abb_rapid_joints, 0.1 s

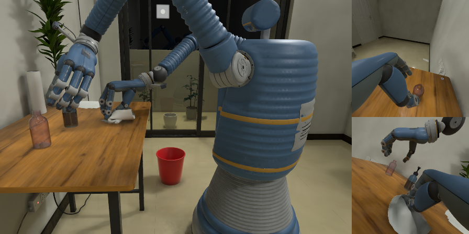R joints 113 -22 63 84 17 23 -62, 483 531 780, 14 47 -87, 39 79 48, 0, tips 26 65 198, 39 83 201, 7 81 199, -22 81 194. L joints 165 30 -16 108 -70 -85 -172, 402 791 920, 14 56 -82, 97 -25 0, 90, tips 27 -17 198, 37 -132 200, 7 -133 200, -22 -134 194. Torso joints 16. Camera -422 1088 1100, 63 -71 -30, -74 -67 2
T_ROB_R: MoveAbsJ [113.1,-22.3,62.7,83.8,17.0,23.0,-61.8], vmax, fine, tool0;
T_ROB_R: g_MoveTo 0.0;
T_ROB_R: Set_thumb [25.9,65.1,197.7];
T_ROB_R: Set_index [39.1,83.3,201.0];
T_ROB_R: Set_middle [6.6,80.6,198.5];
T_ROB_R: Set_ring [-21.8,80.6,193.9];
T_ROB_L: MoveAbsJ [165.2,30.1,-16.5,107.6,-70.0,-84.8,-172.1], vmax, fine, tool0;
T_ROB_L: g_MoveTo 89.5;
T_ROB_L: Set_thumb [26.6,-17.1,198.1];
T_ROB_L: Set_index [36.8,-132.3,199.9];
T_ROB_L: Set_middle [7.2,-132.7,199.6];
T_ROB_L: Set_ring [-21.9,-133.6,193.6];
Set_torso [15.5];

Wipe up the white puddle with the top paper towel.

T_ROB_R: MoveAbsJ [109.7,-22.9,63.6,78.1,21.1,20.0,-69.4], vmax, fine, tool0;
T_ROB_R: Set_thumb [29.4,90.7,187.7];
T_ROB_R: Set_index [36.3,64.6,193.9];
T_ROB_R: Set_middle [7.3,76.0,196.7];
T_ROB_L: g_MoveTo 89.7;
T_ROB_L: Set_thumb [26.7,-16.7,198.1];
T_ROB_L: Set_index [36.8,-132.6,199.9];
T_ROB_L: Set_middle [7.2,-132.5,199.6];
T_ROB_L: Set_ring [-21.9,-133.1,193.6];
